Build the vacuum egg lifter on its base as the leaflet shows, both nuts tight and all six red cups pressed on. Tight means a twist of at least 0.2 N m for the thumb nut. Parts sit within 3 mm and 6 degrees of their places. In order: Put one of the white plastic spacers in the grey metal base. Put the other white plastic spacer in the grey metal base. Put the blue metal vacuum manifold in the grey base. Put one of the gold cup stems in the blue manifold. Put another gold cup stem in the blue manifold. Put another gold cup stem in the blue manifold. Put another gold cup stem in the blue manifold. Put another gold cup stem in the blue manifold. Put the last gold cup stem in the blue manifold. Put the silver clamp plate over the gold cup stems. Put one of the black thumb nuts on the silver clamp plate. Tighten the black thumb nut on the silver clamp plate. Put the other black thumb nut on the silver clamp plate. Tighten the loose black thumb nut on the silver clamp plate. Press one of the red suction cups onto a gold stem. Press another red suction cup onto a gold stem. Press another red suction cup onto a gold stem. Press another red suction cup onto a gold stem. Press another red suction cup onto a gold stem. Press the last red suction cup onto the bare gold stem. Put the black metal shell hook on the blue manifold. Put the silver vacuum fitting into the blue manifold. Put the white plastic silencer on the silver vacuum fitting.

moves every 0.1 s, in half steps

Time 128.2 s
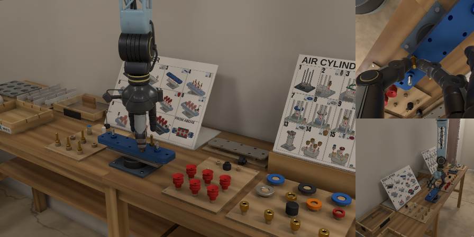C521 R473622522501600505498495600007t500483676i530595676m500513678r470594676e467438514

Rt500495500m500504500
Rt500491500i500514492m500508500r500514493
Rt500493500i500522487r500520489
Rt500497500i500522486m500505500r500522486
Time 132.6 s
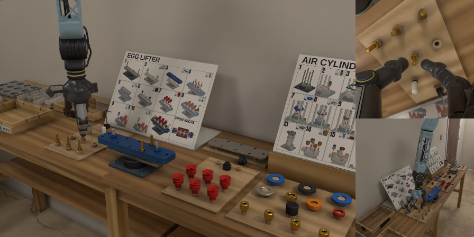C521 R417633573500600500465500594021t500477676i530623659m500521678r470622659e419453540

R503518500
R500510500
hold
hold
hold
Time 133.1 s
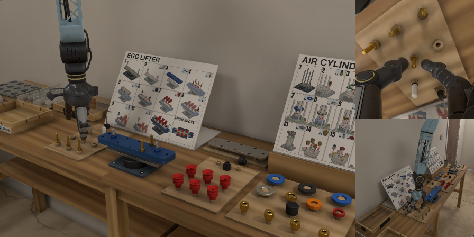C521 R417636574500600500465500594021t500477676i530623659m500521678r470622659e419456540

Rt500503500i500502498m500497500r500503497
Rt500502499m500497499r500502498
Rt500504499i500499500m500493498r500500499
Rt500502500i500503498m500498500r500503497
Rt500501500i500503497m500499500
Rt500499501i500505495m500502501
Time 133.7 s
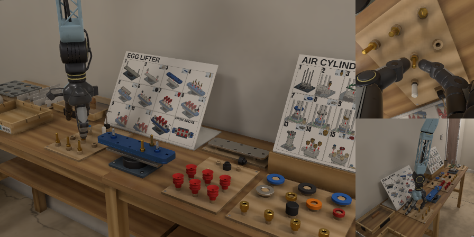C521 R417636574500600500465500594014t500480676i530620661m500517678r470620661e419456540

Rt500502501m500498501
Rt500504501m500497501
Rt500505500m500496500
Rt500505500m500495500
Rt500506500m500495500
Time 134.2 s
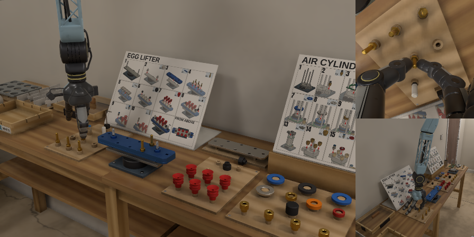C521 R417636574500600500465500594006t500484676i530619662m500513678r470620661e419456540

Rt500501500m500499500
Rt500503498i500504496m500495497r500504497
R501500499t500505497i500501499m500490495r500500499
Rt500507497i500497503m500488495r500495504
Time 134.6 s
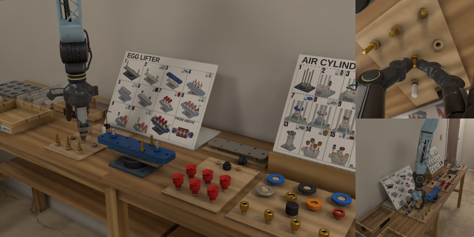C521 R417636573500600500465500594003t500485676i530618663m500512678r470620661e419456540

Rt500507497i500494504r500492506
Ri500494504r500492506
Ri500493505r500492506
Ri500492505r500492505
